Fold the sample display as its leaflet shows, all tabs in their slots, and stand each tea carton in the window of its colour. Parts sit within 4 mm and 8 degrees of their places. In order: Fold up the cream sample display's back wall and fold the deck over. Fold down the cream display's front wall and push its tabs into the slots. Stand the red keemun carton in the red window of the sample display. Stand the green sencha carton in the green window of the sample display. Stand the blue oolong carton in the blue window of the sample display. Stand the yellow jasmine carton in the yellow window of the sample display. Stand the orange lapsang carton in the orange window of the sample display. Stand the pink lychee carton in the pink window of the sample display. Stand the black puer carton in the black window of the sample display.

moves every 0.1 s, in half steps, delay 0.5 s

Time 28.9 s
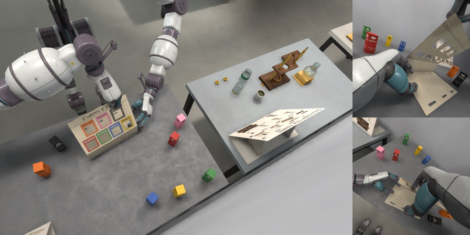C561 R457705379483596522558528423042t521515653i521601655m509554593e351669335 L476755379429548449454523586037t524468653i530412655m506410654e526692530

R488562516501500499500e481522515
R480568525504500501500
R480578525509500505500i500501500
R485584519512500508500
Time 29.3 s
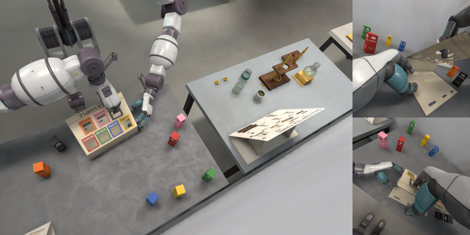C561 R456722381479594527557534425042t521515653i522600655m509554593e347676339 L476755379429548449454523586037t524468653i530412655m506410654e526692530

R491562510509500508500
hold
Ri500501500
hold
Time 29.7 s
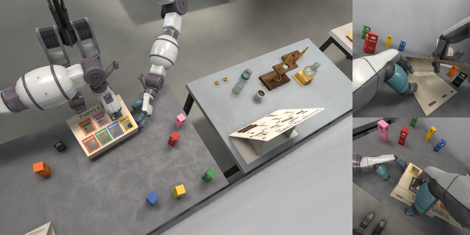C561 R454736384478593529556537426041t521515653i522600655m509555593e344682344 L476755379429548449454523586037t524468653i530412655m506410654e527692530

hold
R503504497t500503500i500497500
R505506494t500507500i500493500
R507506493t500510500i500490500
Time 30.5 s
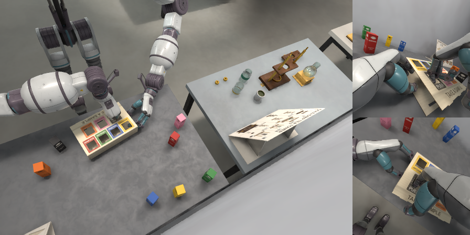C561 R452747386474591534555542428038t522518653i522598655m509554593e343685346 L476755379429548449454523586037t524468653i530412655m506410654e527692530

R504504493t500503500i500501500
Rt500499500i500499500e500494494
Rt500504499i501492499m500500499
R501500499t501513496i502483496m500500496
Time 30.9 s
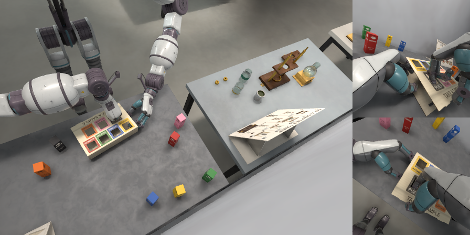C561 R454747384474591534555542428018t521531653i523584655m509554593e344686346 L476755379429548449454523586037t524468653i530412655m506410654e527692530

Rt502522493i504476492m500500496
Rm500500496
Rt501509498i502486496m500500496
R500502500500500497500t501507499i502488497m500500496
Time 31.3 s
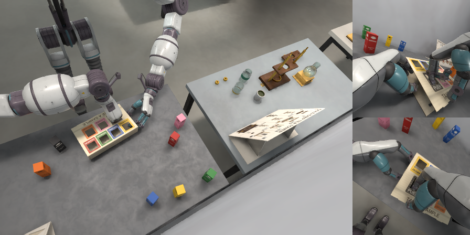C561 R454748384474591533555542428015t521533653i523584655m509554592e344685346 L476755379429548449454523586037t524468653i529411655m507410654e527692530

R499502501491500489500t501513496i503483494m500500496
R499502504478500480500t501514495i503482493m500500496
R497502506469500475500t502517494i504479492m500501497
R499498504468500473500i504478492m500501498
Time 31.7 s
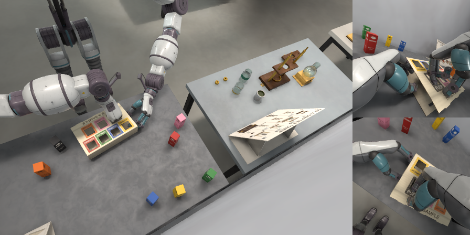C561 R454748383474591533555542428000t522545650i524574653m509553586e344685345 L476755379429548449454523586037t524468653i530412655m506410654e527692530

R500496503466500472500t502515495m500502498e474512511
R500496503466500472500i503475491
R500498503465500471500
R500496503465500471500
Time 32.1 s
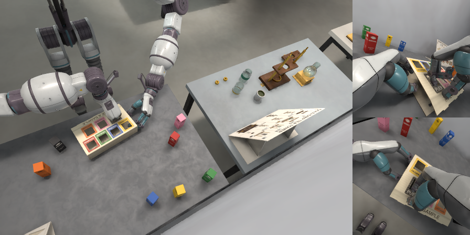C561 R454749384483596523558529424000t522546650i524576654m509554581e341686347 L476755379429548449454523586037t524468653i530412655m506410654e527692530

R499498501463500472500e477518520
R501498499465500473500
R501502499465500473500t502521493i504474490
R500508500468500473500t501512496i502487495e484522521
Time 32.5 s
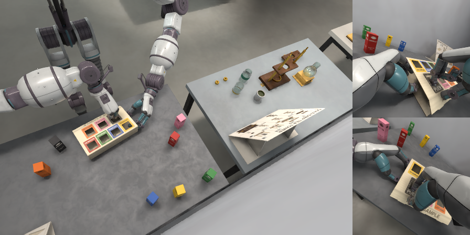C561 R454749383496600505560507420002t522546650i524580656m509555579e337688348 L477755379429548449454523586037t524469653i529411655m507410654e527692530

R499506499468500473500t501513496
R500504497468500476500t499491504i498508503m499499514
R501504499468500476500t499494504i499505503
R503506497476500481500t499497503i499503502m500500511e498514514
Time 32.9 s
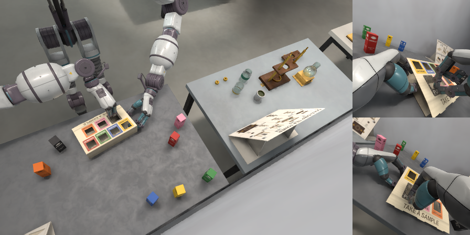C561 R455748382513598482559478422000t523550649i525565651m509555579e334692352 L476755379429548449454523586037t524469653i529412655m507410654e527692530

Rt500502501i500498501
Rt500504500i500496500
R500504497499500501500t500505500i500495500
Rt500506498i501493498m500500499
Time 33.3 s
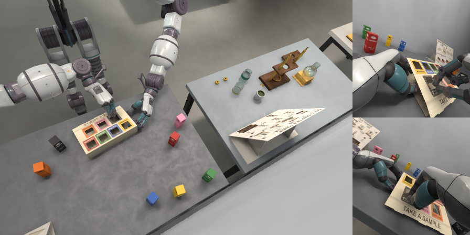C561 R456747381529588462553452430000t522548651i525568653m508554587e331696356 L476755379429548449454523586037t524469653i529412655m507410654e527692530

Rt502516495i503484494m500500496
R501500499t503525490i505475489 L501500499500500500500
Rt503525490i505475489m500500496
Rt503523490i505476489m500500496
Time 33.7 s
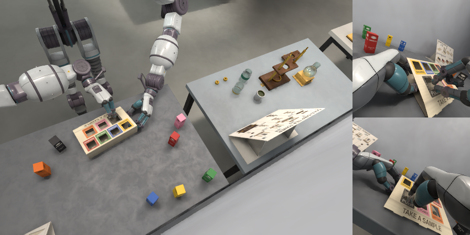C561 R456747381535582455549443434000t521549653i525568655m509554593e331697358 L476755379429548449454523586037t524468653i529412655m507410654e527692530

Ri505477489m500500496 L500502500
Rt503521489i505478489m500500496
Rt503518491i505481491m500500496
R500506500497500497500t501511494i503489495m500500496 L499506501501500499500
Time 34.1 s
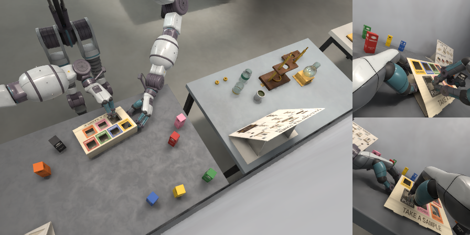C561 R456747381534582455550443434000t521552653i525565655m509555589e331698358 L477755379429547449454523586038t524469653i529412655m506411654e527692530

R500506500493500493500t500503498i498497499m500500496 L497510503504500498500
R501506501493500493500t501497501i491503501m500500496 L497512503
R500504500493500493500t505507498i498490496m500501498
Rt504491504i497504502m500500513
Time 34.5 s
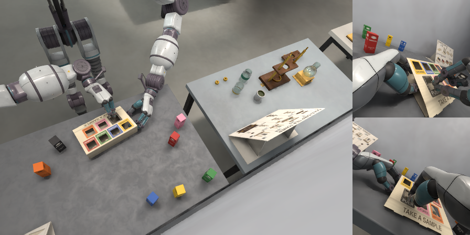C561 R456747381534582455550443434000t522552651i529565654m509555583e331697358 L477755379428547449454522586038t524470653i529412655m506411654e527692530

R500502497496500496500t505494504i498503502
R501500499i498502501
Rt504499502
Rt503505498i501489496m500500499
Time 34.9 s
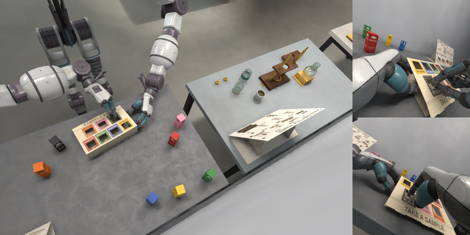C561 R457748381537579451548439437000t516555649i527564654m509555579e331698359 L476755379429548449453522586038t524469653i529412655m507410654e527692530

Rt504514494i503480492m500500496
Rt504518492i504477490
Rt504510496i503486495m500500496
Rt503502499i502495499m500500496
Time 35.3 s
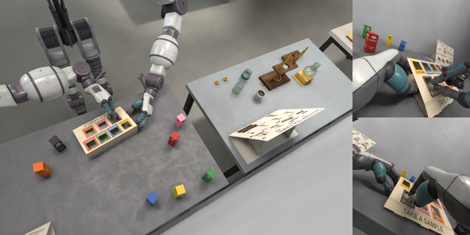C561 R456748380539577449546436439000t519551652i525567656m509555592e330699359 L476755379429548449453522586037t524469653i529412655m507410654e527692530

R501500499504500498500t503499499i501498499
R499500501518498495500t502490501i499508501m500500502
R496502502531496490500t501479501i497522501m500500506e471482490
R494504500536496487500t501477501i497527502m500500507
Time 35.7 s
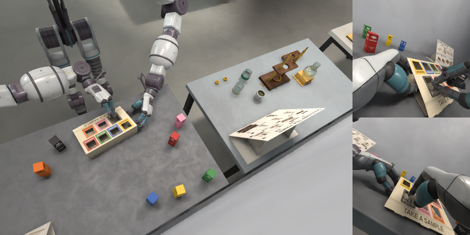C561 R456748381539577449546436439000t519552651i526564655m509555588e330699360 L476755379429548449453522586037t524469653i529412655m507410654e527692530

R496504499535494486500t500480501i496524500
R496506499532492486500t501486501i498509499
R496504499532490486500i499501498e460470485
R496504499532490486500
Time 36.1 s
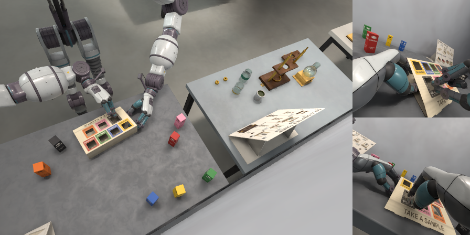C561 R456748381542580458545441433000t520542652i526571657m509554589e327698359 L476755379429548449453522586037t524469653i529412655m507410654e527692530

R496502499530488484500t501498500i500499499
R496502499530488484500t501501501
R496500499530486484500t500502501e460464488
R496500499530484484500t500503501
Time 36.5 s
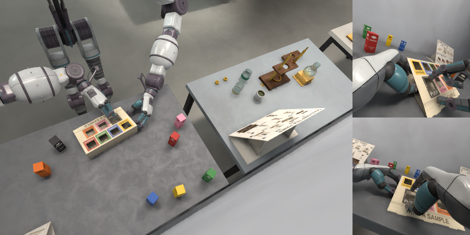C561 R456749382551583476543452424028t521525653i522591656m509555593e321694357 L476755379429548449453522586037t524469653i529412655m507410654e527692530

R494500497528482485500t500504500i500499500
R494502497528482485500t500504500
R494502497528482485500t499504500
R494502495526480483500e465480503
